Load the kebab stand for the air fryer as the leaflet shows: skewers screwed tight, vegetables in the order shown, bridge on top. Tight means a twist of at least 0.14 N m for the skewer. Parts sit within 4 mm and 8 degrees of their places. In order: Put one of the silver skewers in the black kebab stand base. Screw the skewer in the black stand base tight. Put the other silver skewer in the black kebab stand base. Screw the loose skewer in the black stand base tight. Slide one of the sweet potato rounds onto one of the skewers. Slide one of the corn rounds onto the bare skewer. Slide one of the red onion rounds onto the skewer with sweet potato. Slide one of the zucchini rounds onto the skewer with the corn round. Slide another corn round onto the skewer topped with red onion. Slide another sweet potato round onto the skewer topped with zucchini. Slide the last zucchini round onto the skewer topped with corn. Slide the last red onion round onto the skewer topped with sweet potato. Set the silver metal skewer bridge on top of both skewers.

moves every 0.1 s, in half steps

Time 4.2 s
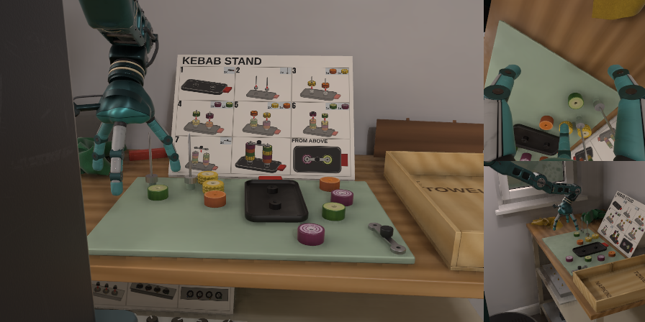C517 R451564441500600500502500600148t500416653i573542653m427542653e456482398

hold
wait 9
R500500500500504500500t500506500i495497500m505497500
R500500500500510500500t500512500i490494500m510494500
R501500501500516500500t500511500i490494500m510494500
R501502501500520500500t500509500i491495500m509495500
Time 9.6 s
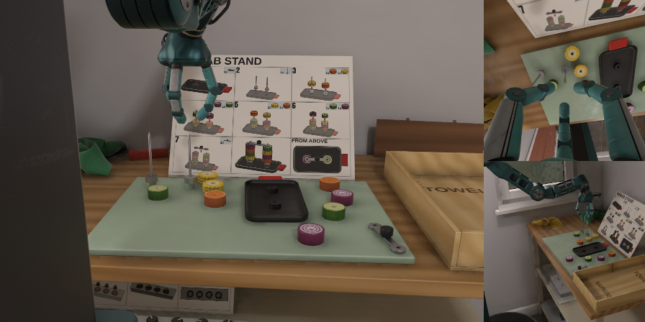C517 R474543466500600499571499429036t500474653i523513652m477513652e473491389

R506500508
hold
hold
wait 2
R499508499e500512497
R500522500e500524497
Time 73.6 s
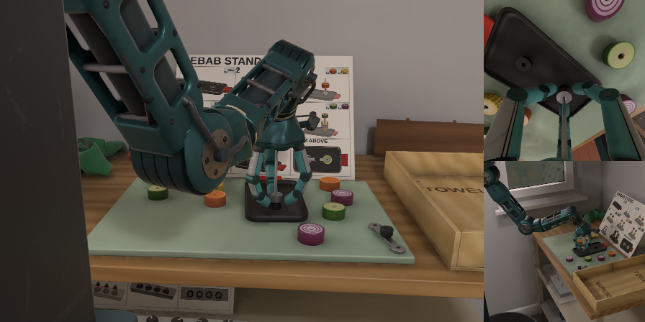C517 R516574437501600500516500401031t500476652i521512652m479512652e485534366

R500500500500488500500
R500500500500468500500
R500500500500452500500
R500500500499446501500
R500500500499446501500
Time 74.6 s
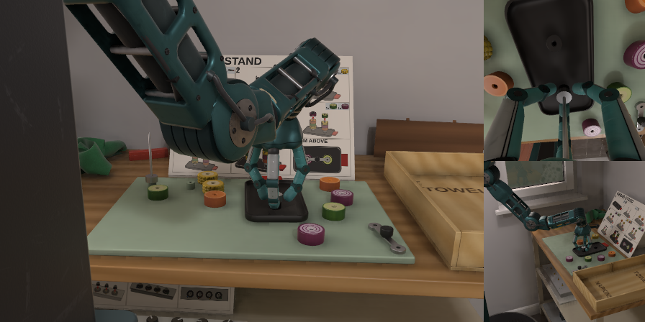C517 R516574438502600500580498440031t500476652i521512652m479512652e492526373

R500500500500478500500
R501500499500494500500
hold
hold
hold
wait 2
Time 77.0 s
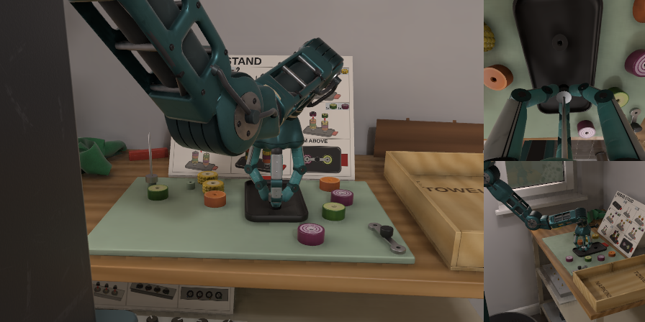C517 R516574438502600499581498441020t500481652i515509652m484509652e493525374

R499500499500572500500
R499500499503582500500
R499500499503582500500
R500500500500582500500t500509496i489494494m511493494
R499500501500564500500t500510496i488493493m513493493
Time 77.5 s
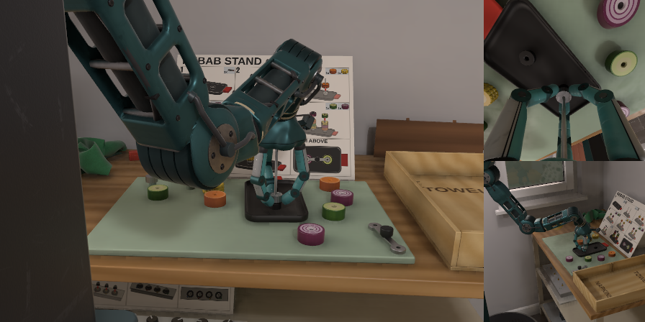C517 R516574437501600499524499403020t500481652i515509652m484509652e486532367

R499500501501534499500
Rm513492493
Ri487493493
Rt500508496i490494494m511494494
R500500500500500500500t500504498i495497497m506497497
Rt500501500i499500500m501500500
Rt500499500i501500500m499500500
Rt500498500i501501500m499501500
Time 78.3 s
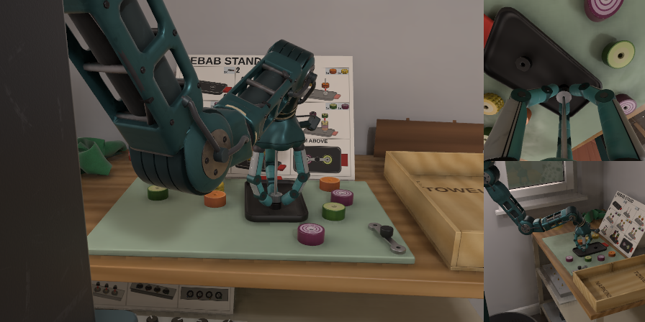C517 R516574437501600500515500401023t500479652i517510652m483510652e485534366

Rt500498500i502501500m498501500
Rt500497500i502501500m498501500
Ri502501500m498501500
Ri503502500m497501500
hold
Rt500499500
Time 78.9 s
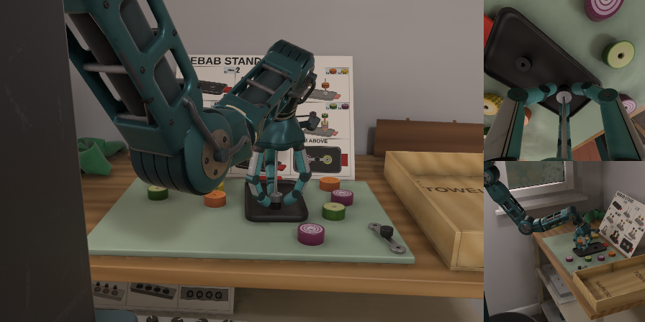C517 R516574437501600500515499401031t500476652i520512652m479512652e485534366

hold
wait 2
R500500500500488500500
R500500500500468500500
R500500500500452500500
R499500501500446500500
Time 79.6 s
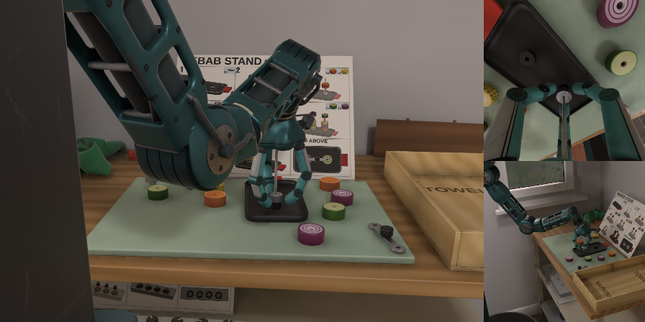C517 R516574437501600500534499406032t500475652i521512652m479512652e486532367

R499500501500446500500
R500500503497446500500
R500500500497446500500
R500500500500446500500
R500500500500446500500
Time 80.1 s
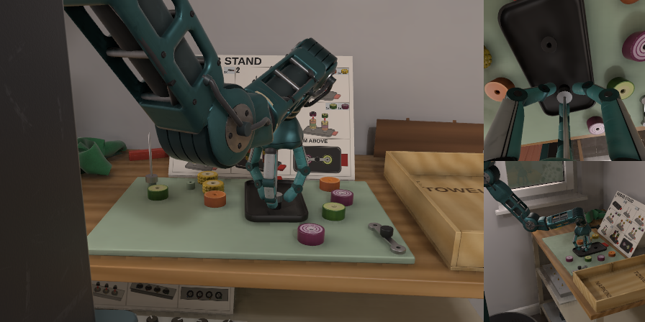C517 R516574438502600500574498433032t500475652i521512652m479512652e491528372

R500500500499458501500
R500500500499478501500
hold
hold
hold
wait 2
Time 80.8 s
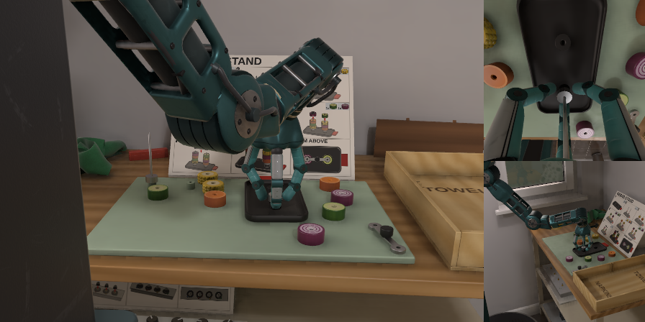C517 R516574438502600500585498448032t500475652i521512652m479512652e493525374

hold
Rt500505500i496498500m504498500
hold
Rt500505500i496498500m504497500
Rt500505500i496497500m504497500
Rt500499500i496497500m505497500
Rt500502499i497498499m503498499
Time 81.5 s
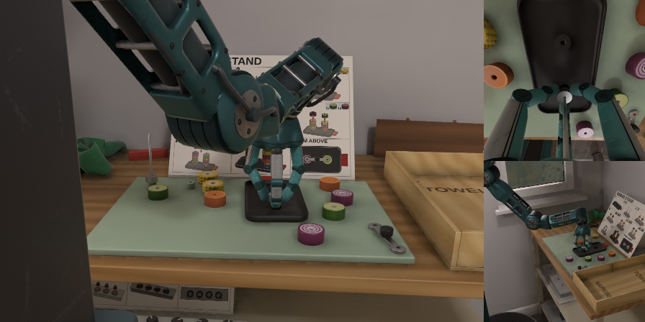C517 R516574438502600500585498448022t500480653i516510653m484509653e493525374

Rt500506497i492496496m508496496
Rt500511495i487493492m513493492
Rt500511495i486492492m514492492
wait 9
R500500500500518500500
R500500500500548500500
R500500500501572499500
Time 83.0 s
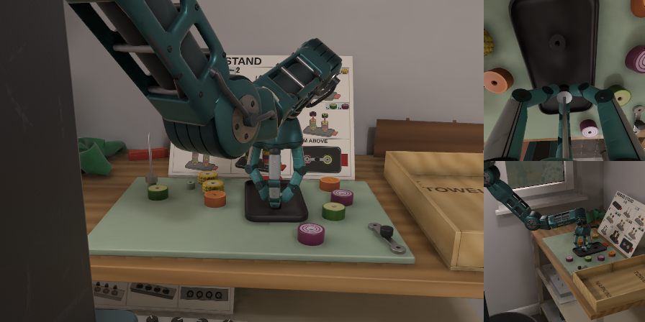C517 R516574438502600499577498436020t500482652i516509652m484509652e492527372

R500500500501580499500
R500500500503582500500
R500500500501582501500
R500500500503564500500
R500500500501534499500
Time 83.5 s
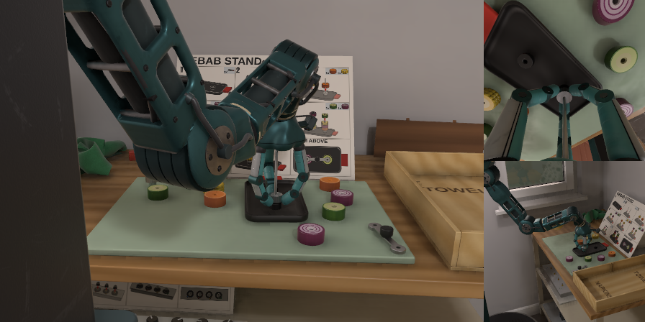C517 R516574437501600499519499402019t500482652i516509652m484509652e485533366

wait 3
R500500500500500500500t500505498i493496497m507496497
Rt500501500i499500500m501500500
Rt500499500i501500500m499500500
Rt500498500i501501500m499501500
Rt500498499i502501499m498501499
Rt500497500i502501500
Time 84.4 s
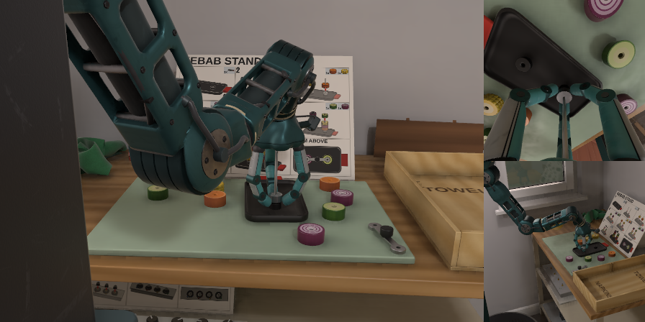C517 R516574437501600500515499401025t500479652i518510652m482510652e485534366

Ri503502500m497502500
Rm497502500
Rt500499500i502501500
Rt500499500
Rt500499500
hold
Rt500499500
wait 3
R500498500
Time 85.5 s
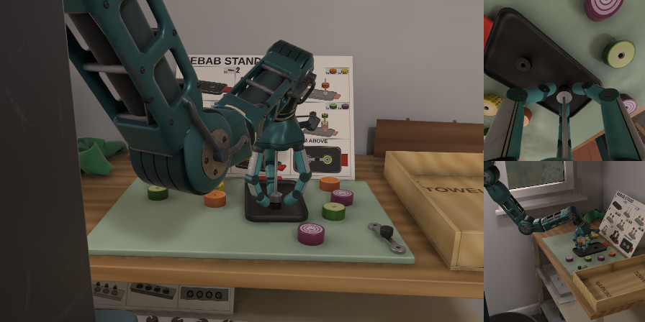C517 R516574437501600499515499401032t500475652i521512652m479512652e485534366

hold
hold
hold
R500500500500488500500
R500500500500468500500
R501500501500452500500
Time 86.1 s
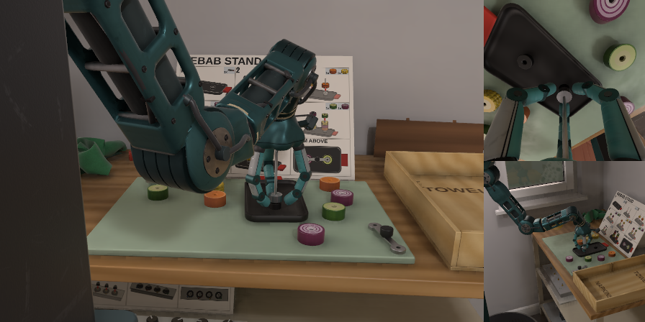C517 R516574437501600500524499403032t500475652i521512652m479512652e485533366

R500500500500446500500
R500500500500446500500
R500500500499446499500
R500500500497446500500
R500500500499446501500
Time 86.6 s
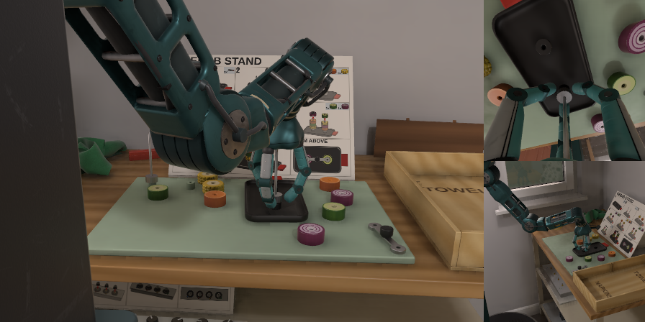C517 R516574438502600500567498425032t500475652i521512652m479512652e490529371

R503500500499446501500
R500500500500458500500
R500498500500478500500
hold
R500500500
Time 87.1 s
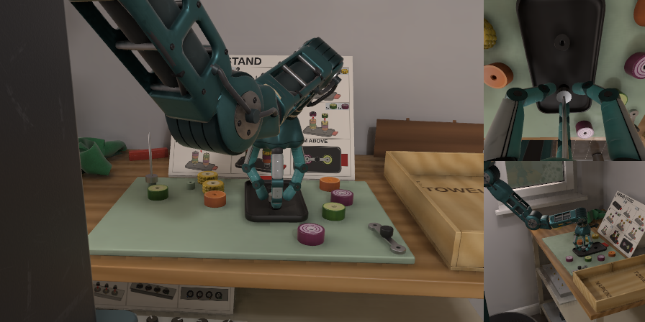C517 R516574438502600500585498448032t500475652i521512652m479512652e493525374

hold
R499500501
hold
hold
R499500499
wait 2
Rt500504500i496498500m504498500
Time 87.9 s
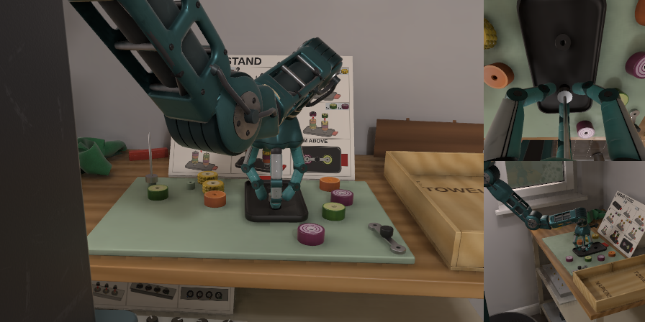C517 R516574438502600500585498447032t500475652i521512652m479512652e493525374

hold
Rt500504500i496497500m504498500
Rt500504500i496497500m504498500
Rt500504500i499500500m504498500
R500500500t500502500m500500501
Rt500503498i494496497m505497497
Rt500507497i489494495m509495495
Rt500507497i489493495m510494495
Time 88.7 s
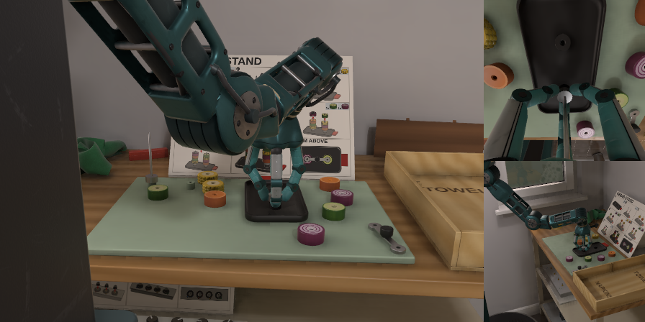C517 R516574438502600500585498447020t500482652i516509653m484509652e493525374

hold
Ri490494495
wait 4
R500500500500518500500
R500500500500548500500
R500500500500572500500
R500500500501580501500
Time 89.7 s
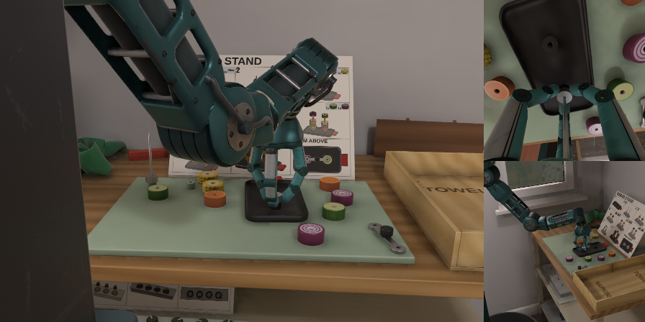C517 R516574438502600499567498426020t500482652i516509652m484509652e490528371

R500500500503582500500
R500500500501582499500t500508496i488493494m511494494
R500500500501564499500t500507497i489494495m510494495
R500500500501534501500t500508496i488493494m511494494
Rt500507497i489494495m510494495
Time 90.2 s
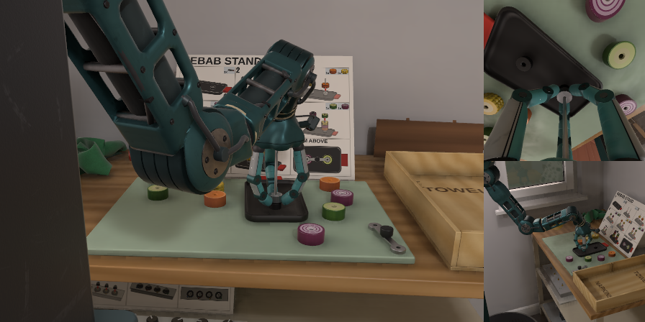C517 R516574437501600500515499401020t500482652i516509652m484509652e485534366

R500500500500500500500t500506497i490494495m509495495
hold
R500500500500500500500t500503499i495497498m505497498
Rt500501500i499500500m500500501
Rt500499500i501500500m499500500
Rt500499500i501501500m499501500
Rt500498499i502501499m498501499
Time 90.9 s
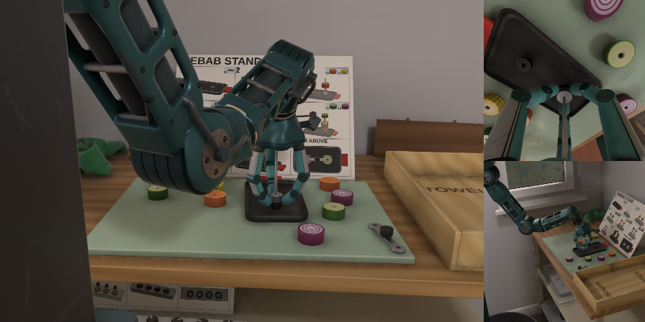C517 R516574437501600500514500401023t500480652i517510653m482510653e485534366

Rt500497500i502501500m498501500
Rt500497500i503502500m497502500
Ri503502500
Rt500498500
hold
